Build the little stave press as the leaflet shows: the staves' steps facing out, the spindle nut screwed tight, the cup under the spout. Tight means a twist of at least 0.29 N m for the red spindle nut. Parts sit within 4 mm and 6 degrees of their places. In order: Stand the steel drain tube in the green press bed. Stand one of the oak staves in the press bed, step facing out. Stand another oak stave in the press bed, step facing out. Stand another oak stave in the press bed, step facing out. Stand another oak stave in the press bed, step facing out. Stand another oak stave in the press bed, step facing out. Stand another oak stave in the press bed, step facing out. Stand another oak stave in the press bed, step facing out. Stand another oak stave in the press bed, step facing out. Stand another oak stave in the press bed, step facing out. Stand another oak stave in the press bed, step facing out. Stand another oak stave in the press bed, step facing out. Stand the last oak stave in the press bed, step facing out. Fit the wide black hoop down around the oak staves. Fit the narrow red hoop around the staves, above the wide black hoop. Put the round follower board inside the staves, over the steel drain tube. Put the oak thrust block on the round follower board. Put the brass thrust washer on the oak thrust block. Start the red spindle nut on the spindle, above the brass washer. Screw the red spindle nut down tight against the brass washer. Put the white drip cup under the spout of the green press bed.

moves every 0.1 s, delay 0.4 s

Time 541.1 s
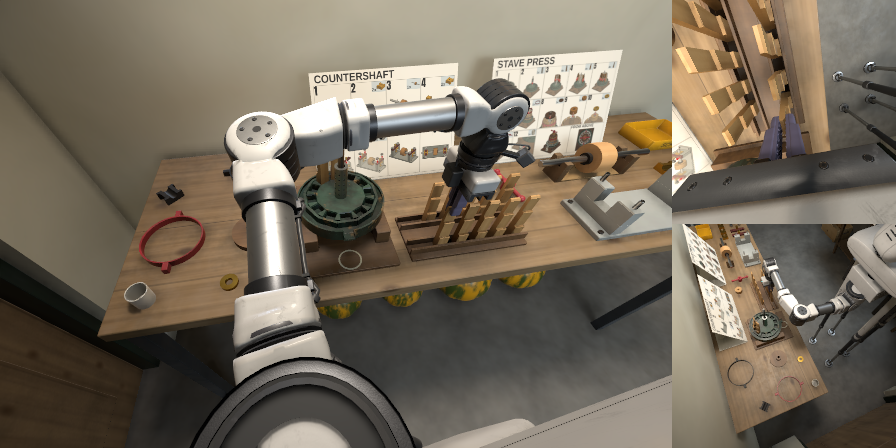C550 R562609359500600500517500401007e474557337

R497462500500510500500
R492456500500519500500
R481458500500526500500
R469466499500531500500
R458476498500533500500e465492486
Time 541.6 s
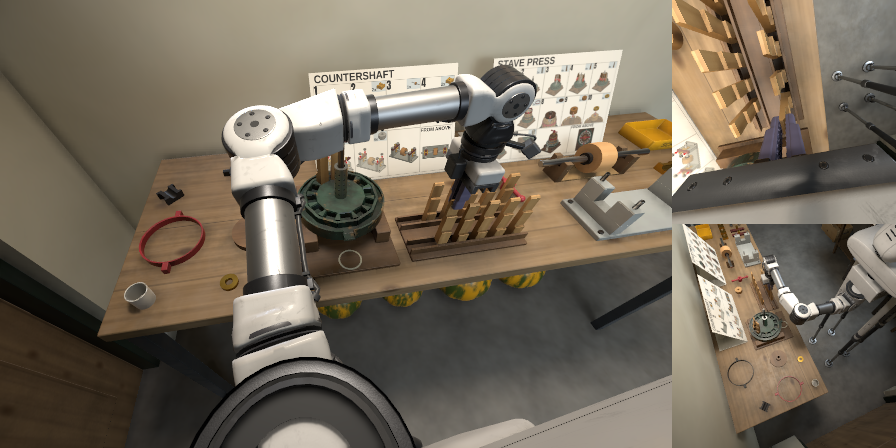C550 R561602359500600500514500401007e474555336

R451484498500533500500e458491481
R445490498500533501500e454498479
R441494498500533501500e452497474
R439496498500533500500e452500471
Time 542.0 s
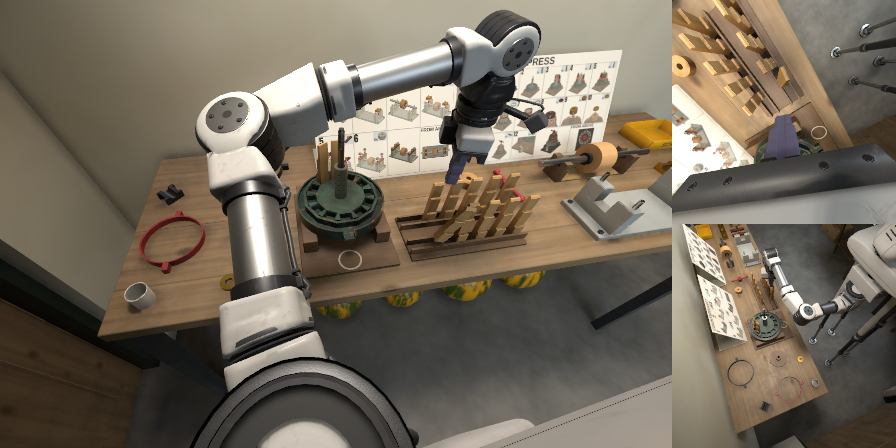C550 R552586359501600500475501403000e469549333

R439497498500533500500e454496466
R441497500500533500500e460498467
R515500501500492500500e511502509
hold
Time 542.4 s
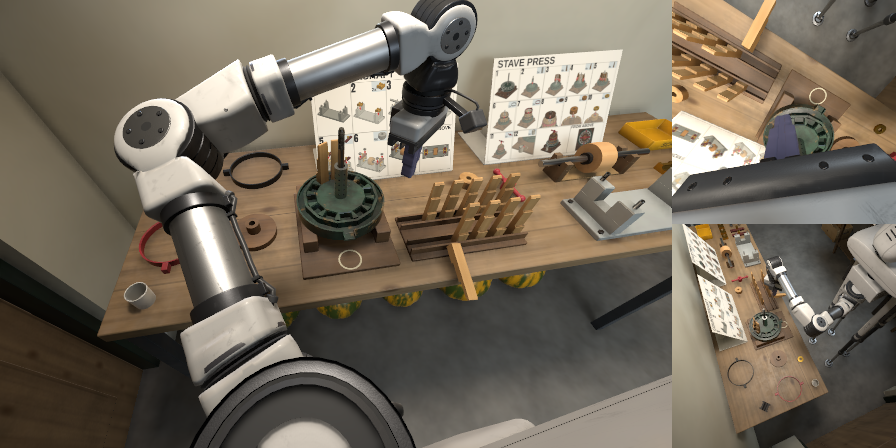C550 R529582357500600500434501425000e451547324

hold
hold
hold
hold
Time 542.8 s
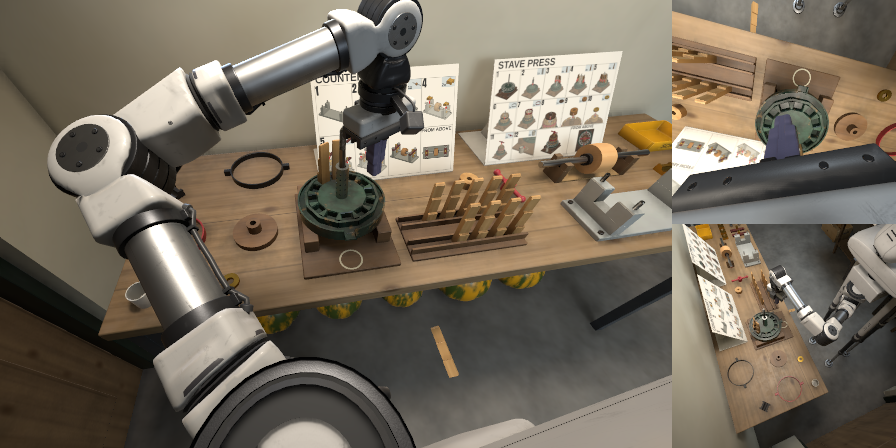C550 R522581357502600500424502435000e440547316

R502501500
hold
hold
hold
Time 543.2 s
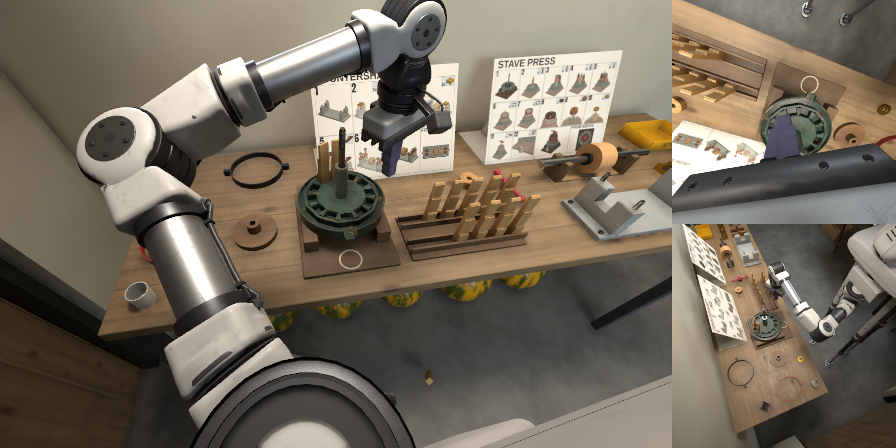C550 R523582357501600500426501433000e444547320

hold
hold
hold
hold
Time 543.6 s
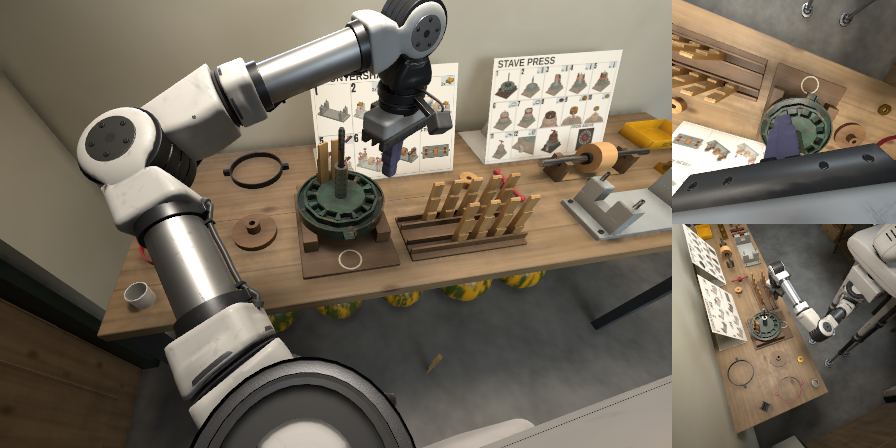C550 R523582357501600500426501433000e444547320

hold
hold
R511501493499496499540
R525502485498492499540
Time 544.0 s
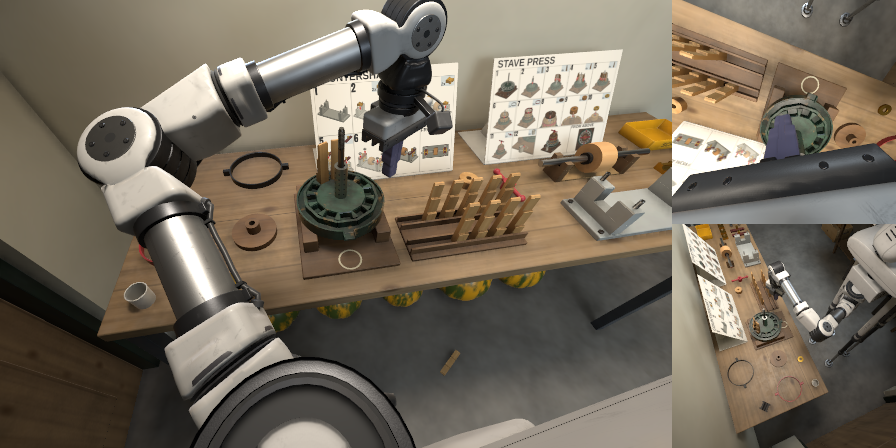C550 R523582357501600500426501433000e444547320

R541502476497488498540
R551503470497485496540
R557503466496483495540
R558503465496483495529
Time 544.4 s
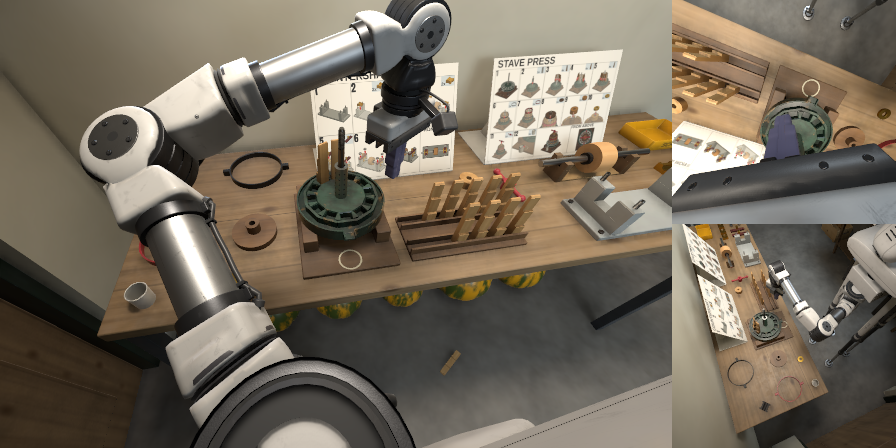C550 R526582355502600499429501430000e444547320

R559503465497483495500
R559504466497483495500e539498515
R559505466497482494500e542506517
R559507467497482494500e542505514
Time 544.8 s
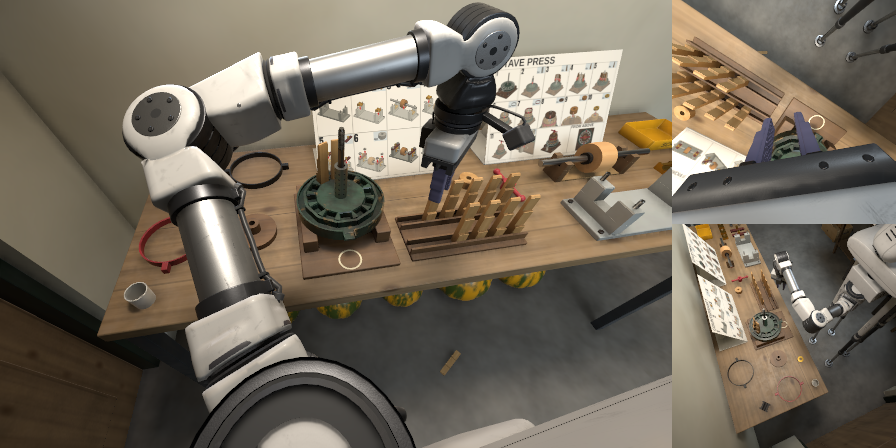C550 R544583345506600497443501418029e455544325

R558510467498482493500e543497508
R558514468499483493500e544503508
R557519469499483493500e546512509
R557524472499482492500e547511506
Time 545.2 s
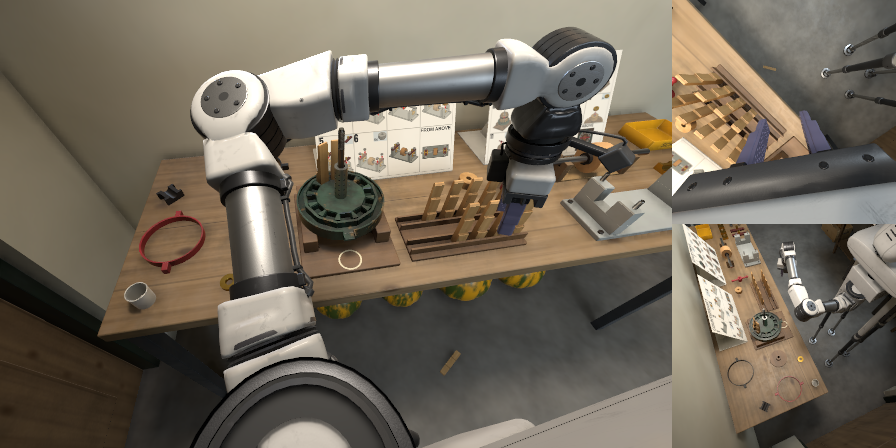C550 R571586329515599495468500405043e471542331

R555529474499482491500
R552533475500483491500
R548539477501484491500
R546544480501485491500
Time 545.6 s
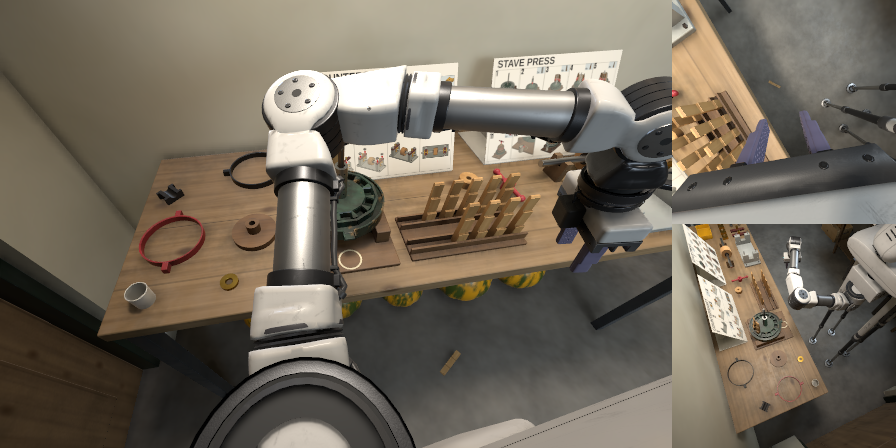C550 R595592316525597499493500400043e490544335

R543548483501486491500
R540551486502486492500
R536554488503487492500
R532557490504488492500
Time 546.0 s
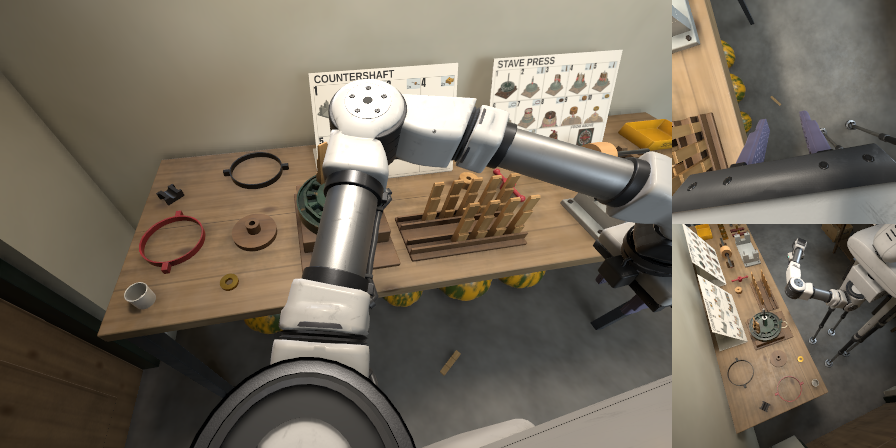C550 R616606307536593507517500401043e509546335

R529559492504488491500
R527560493504489492500
R526560494504489492500e533543485
R526561495504489493500
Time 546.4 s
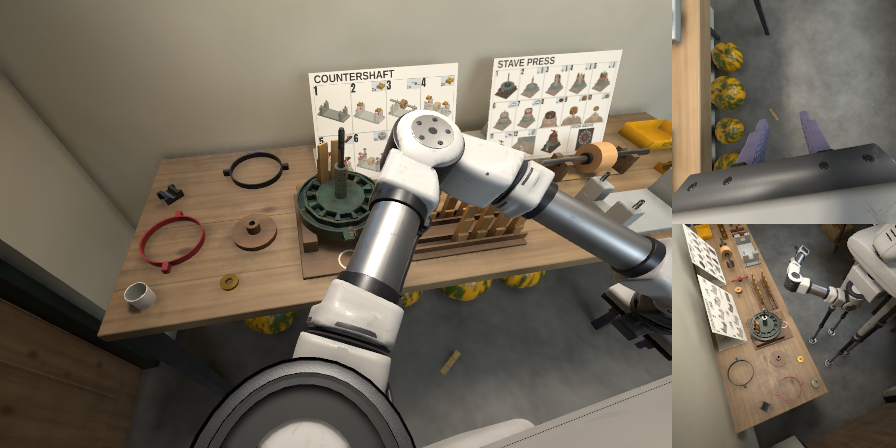C550 R633628301544588517536500407043e527554332

R526561495505489493500e532543476
R525561495505489493500e532544471
R525558495506490493500
R523556496506490494500
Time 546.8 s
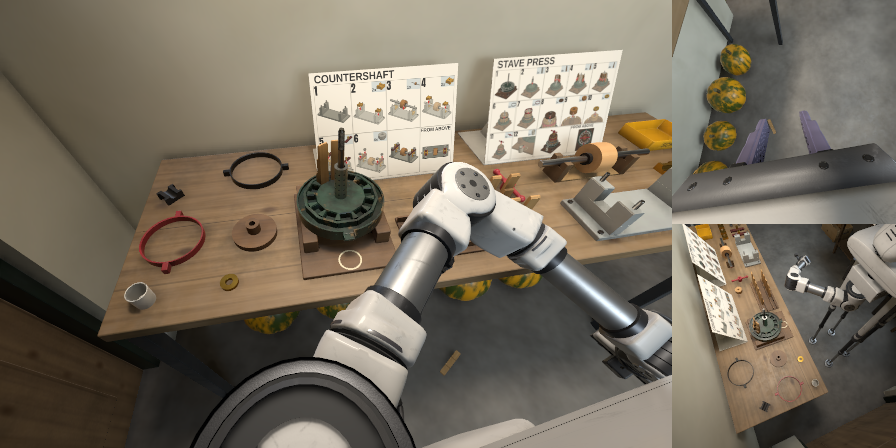C550 R644652298549582529551500414043e542571327

R518545497505492495500
R512532498503495496500
R506516500502497498500
hold
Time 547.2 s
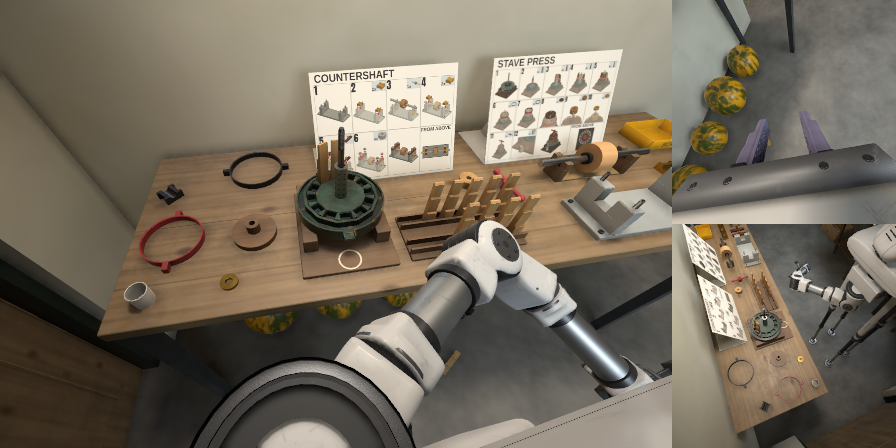C550 R655676296551575542563500423043e555589315

hold
hold
hold
hold
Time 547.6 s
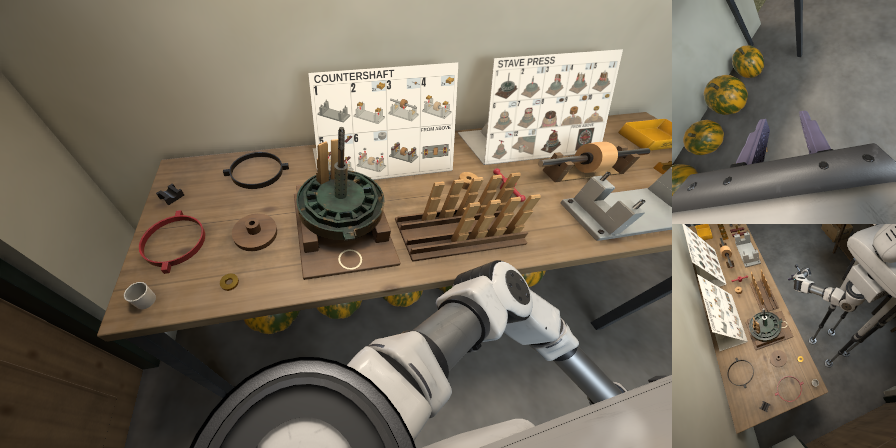C550 R659687295551571548569500427043e561601305

R500502501
R500505500e501502500
R500508500e501506500
R500511500e500510500
R500514501e500514500
R500519500e500518500
R500522500e500521500
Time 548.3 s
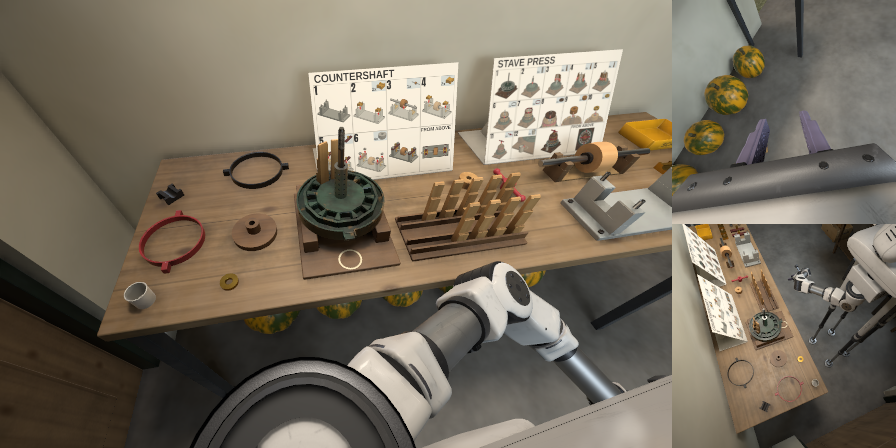C550 R660688296551571548569500427043e561601305

R500524500e500523500
R500526500e500525499
R500527500e500526499
R500525500e500524500
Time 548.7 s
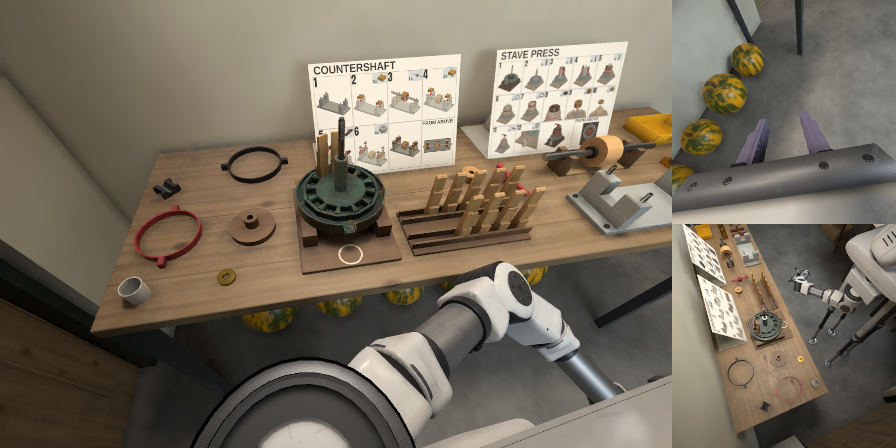C550 R660688296551571548569500427043e561601305

R500523500e500523500
R500522500e499522501
R500523500e499524500
R500522500e499522500
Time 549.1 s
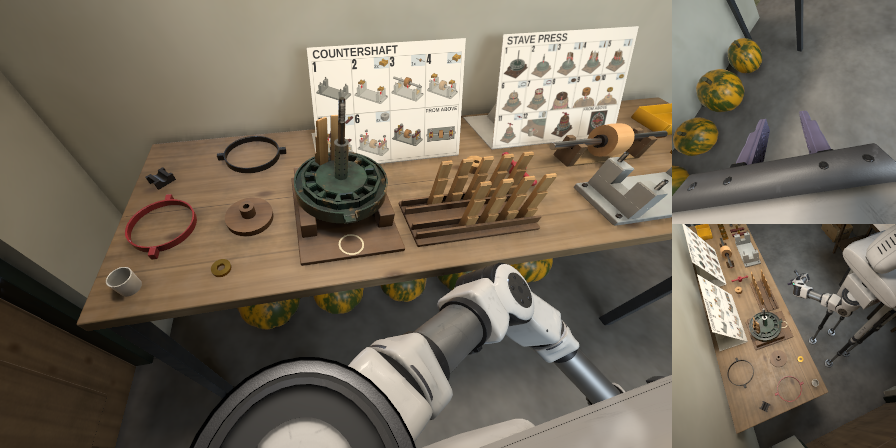C550 R660689296551571548569500427043e562602304

R500520500e500520500
R500521500e500520500
R500521500e500521500
R500521500e500521501
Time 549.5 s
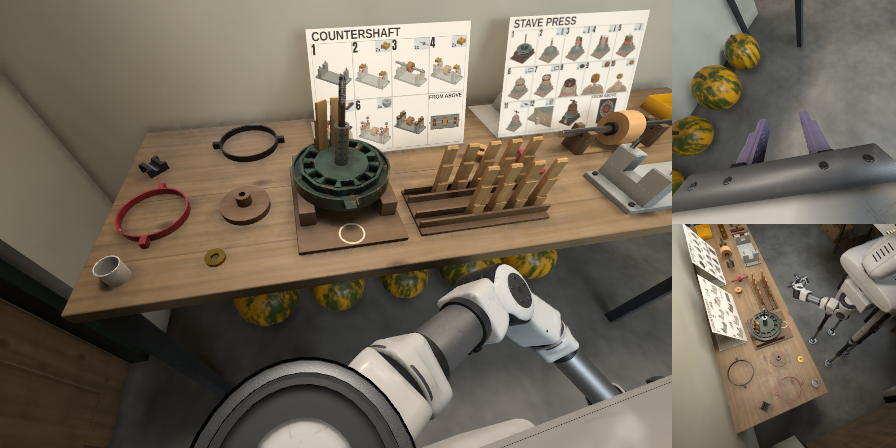C550 R660689296551571548569500427043e561602304

R500522500e500522501
R500524500e500523500
R500522500e500522501
R500523500e500523501
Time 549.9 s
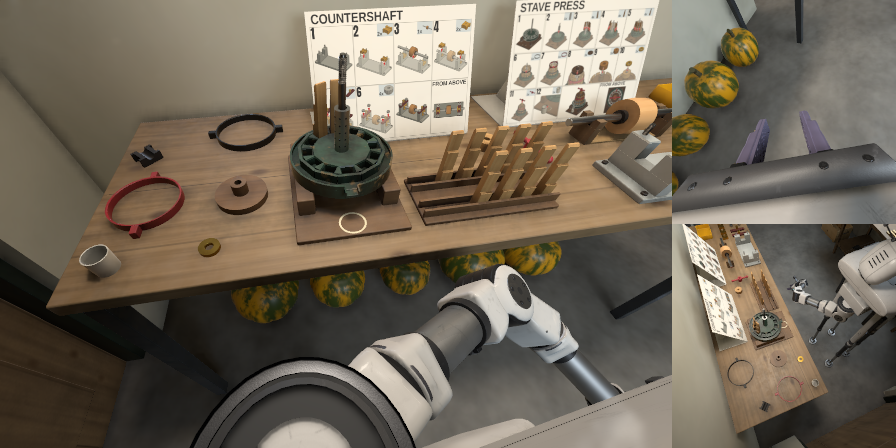C550 R660689296551571548569500427043e562603304

R500524500e499524500
R500523500e500523500
R500523500e500522500
R500522500e500522501
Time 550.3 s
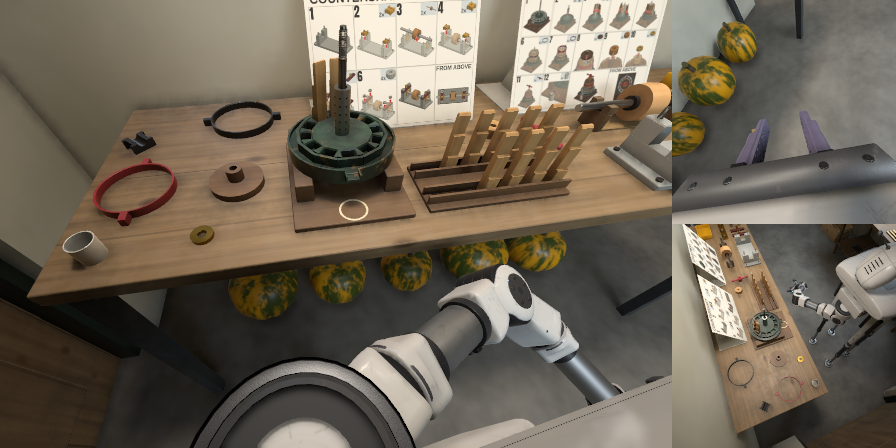C550 R660689296551571548569500427043e562602304

R500523500e499523500
R500521500e499522500
R500521500e500521500
R500522500e500521500
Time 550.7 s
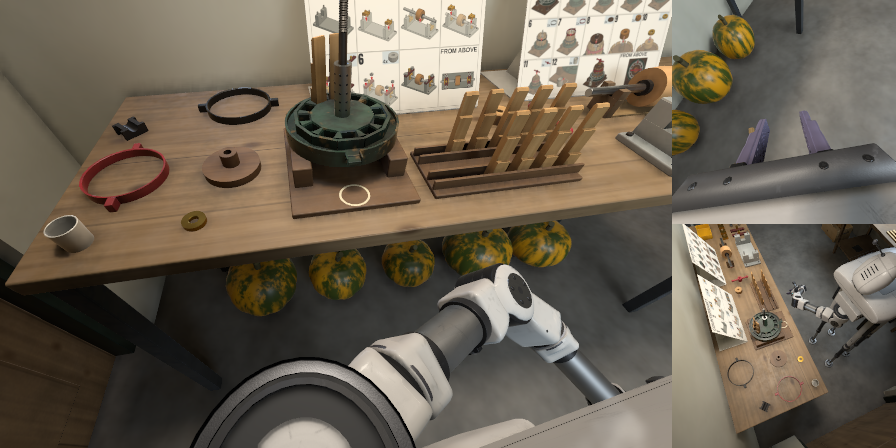C550 R660689296551571548569500427043e562602304

R500521500e500521501
R500521500e500521501
R500523500e500523500
R500524500e500523500
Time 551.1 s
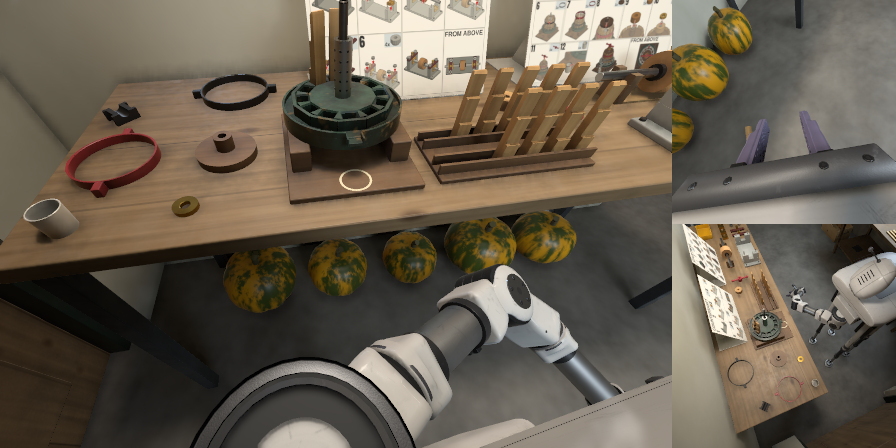C550 R660689296551571548569500427043e561602304

R500523500e500523500
R500523500e499523500
R500521500e499522500
R500519500e500519501
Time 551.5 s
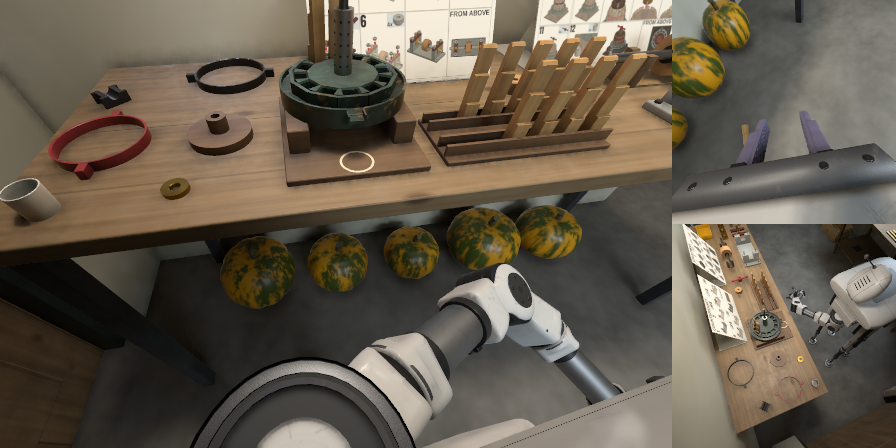C550 R660689296551571548569500427043e562602304

R500521500e500521501
R500524500e500523500
R500524500e500523500
R500521500e500522501
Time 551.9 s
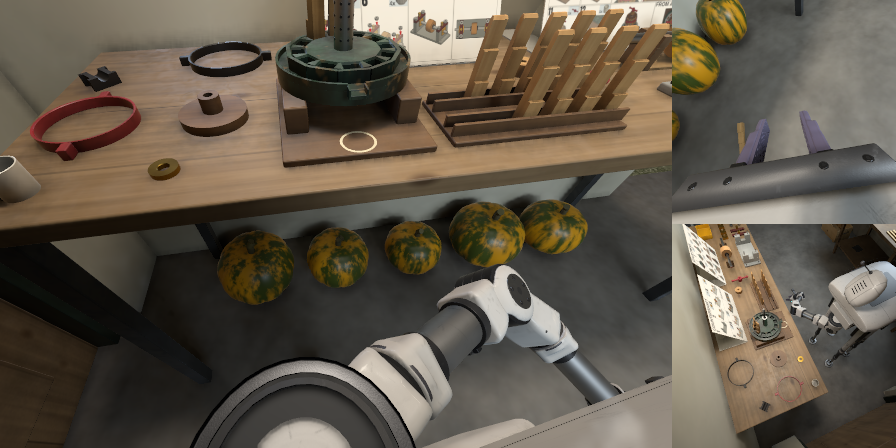C550 R660689296551571548569500427043e561602304

R500518500e499520502
R500515500e499517502
R500512500e500513501
R500509500e500509500
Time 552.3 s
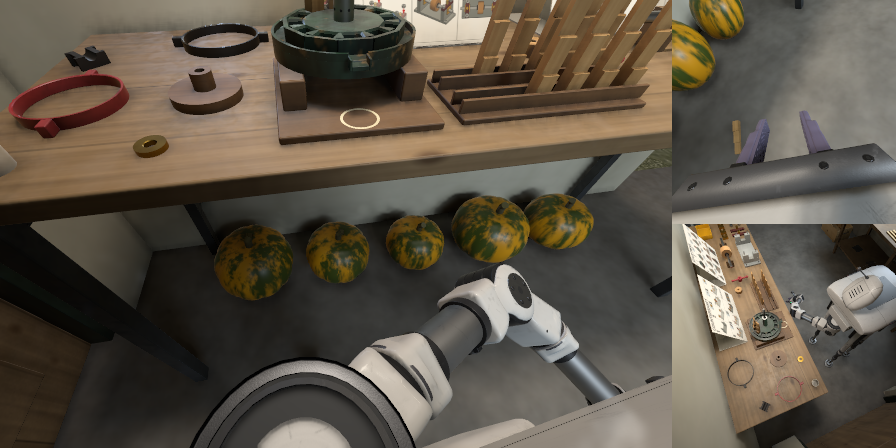C550 R660689296551571548569500427043e562602304

R500505500
hold
hold
hold
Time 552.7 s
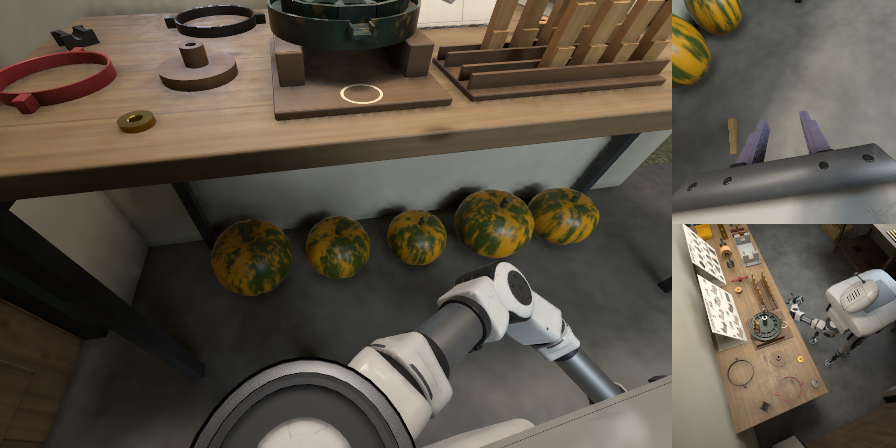C550 R660688296551571548569500427043e561602305

R500502500e500502501
R500507500e500507501
R500514500e500514500
R500521500e500520499
R500528500e500526498
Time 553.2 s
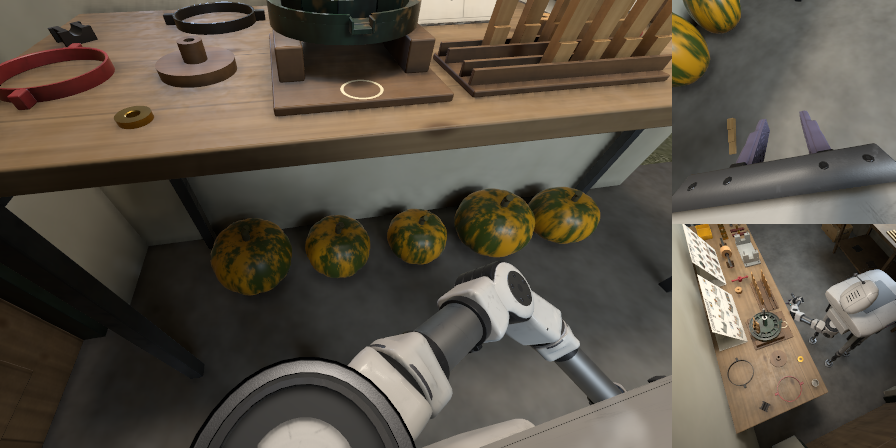C550 R660688296551571548569500427043e561601305

R500529500e500527498
R500524500e500524500
R500523500e500523500
R500522500e500522501
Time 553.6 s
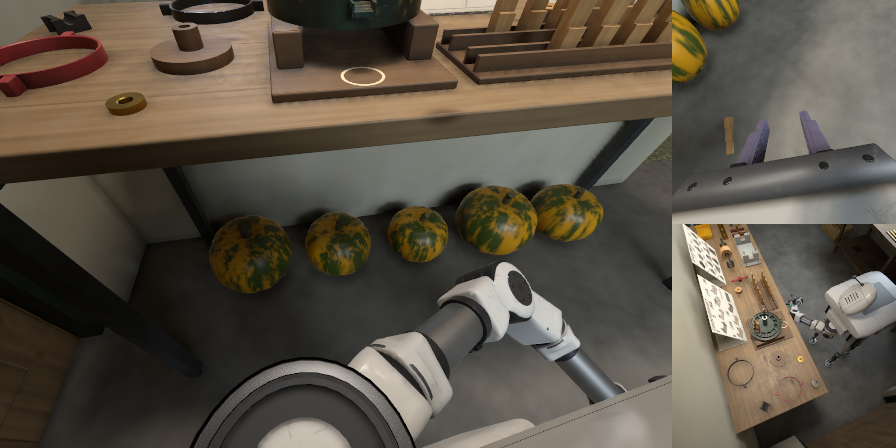C550 R660688296551571548569500427043e562601305

R500524500e500523500
R500521500e499522501
R500516500e499518503
R500507500
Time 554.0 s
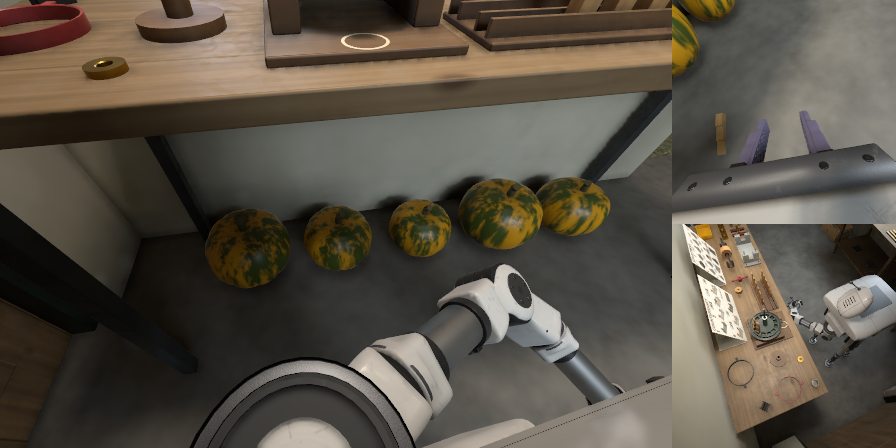C550 R660689296551571548569500427043e562603304

hold
hold
hold
hold
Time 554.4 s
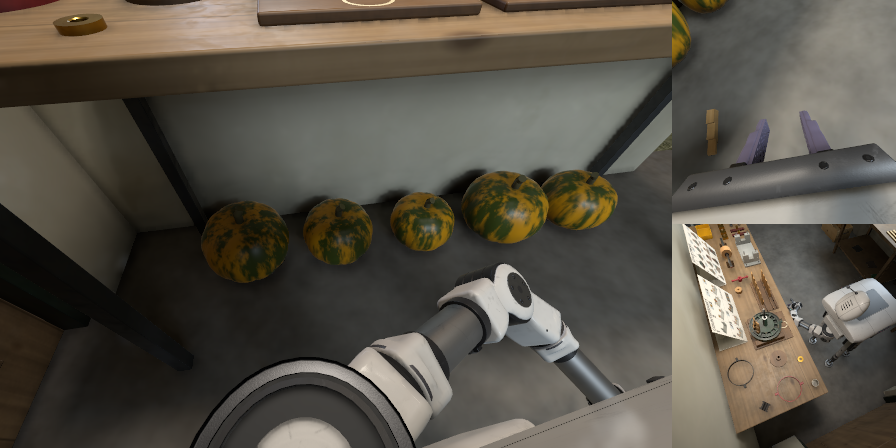C550 R660688295551571548569500427043e561601305

R494504512
R488508525499500501500
R480513540
R476515549498500502500e474500526
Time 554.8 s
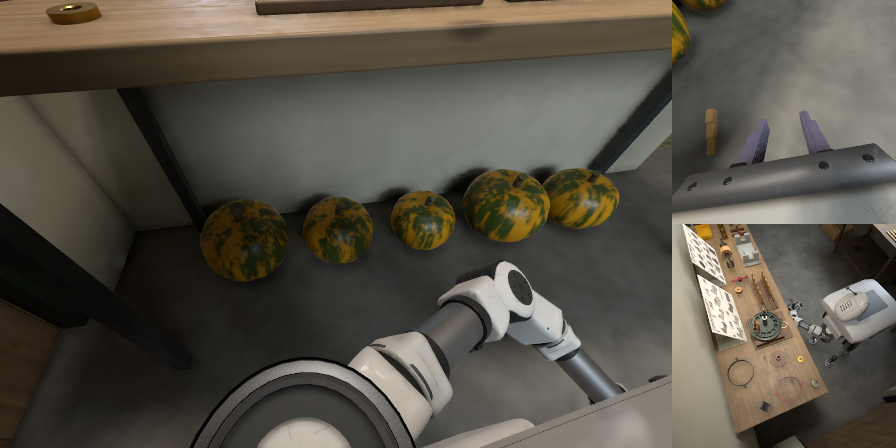C550 R660687296551571548569500427043e562601305

R472517556498499502500e472500526
R472517558498499502500e471499524
R471520557498499502500e471501521
R472522556498499502500e475504516
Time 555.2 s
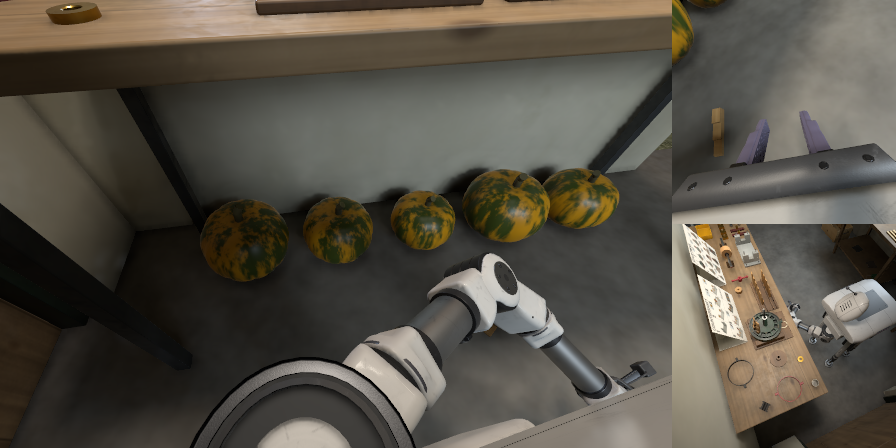C550 R655690305550572548569500427043e556601310

R475529551e480511509
R478535544499500501500e486517502
R484533531
R490525519
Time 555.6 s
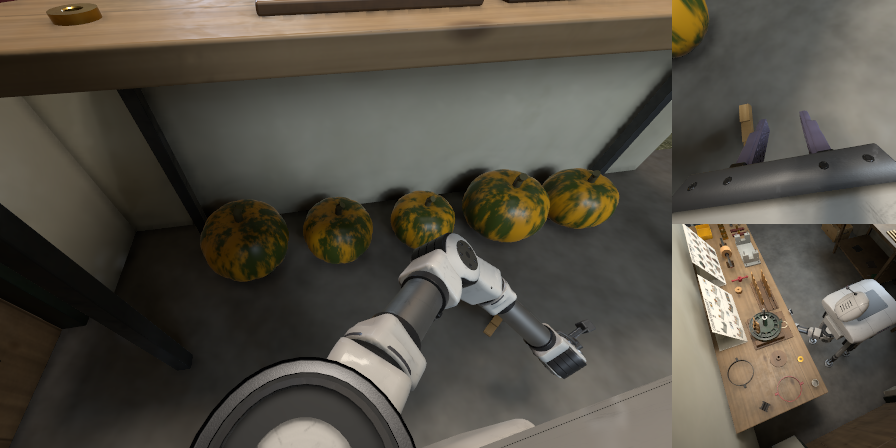C550 R643698328548575546570500428043e545602320

R495514509
hold
R500500500
hold
